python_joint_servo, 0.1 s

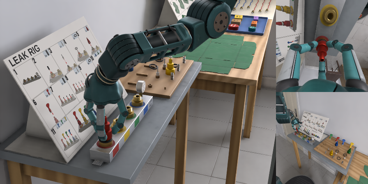R joints -44 25 65 -39 -80 -103, 457 270 57, 0 0 -100, -87 50 0, 28, tips 0 -22 151, 20 11 151, -19 11 152. Torso joints 842. Base. Camera 262 1167 605, 11 -90 -43, -99 -12 0
arm.servo_j([-0.766, 0.440, 1.139, -0.675, -1.394, -1.793])
arm.gripper.move(0.028)
arm.move_thumb(0.000, -0.022, 0.151)
arm.move_index(0.020, 0.011, 0.151)
arm.move_middle(-0.019, 0.011, 0.152)
torso.move(0.842)
base.move(0.000, 0.000, 0.000)

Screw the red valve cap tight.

arm.servo_j([-0.767, 0.491, 1.048, -0.691, -1.470, -1.649])
arm.gripper.move(0.014)
arm.move_thumb(0.000, -0.008, 0.145)
arm.move_index(0.002, 0.000, 0.141)
arm.move_middle(-0.001, -0.001, 0.141)
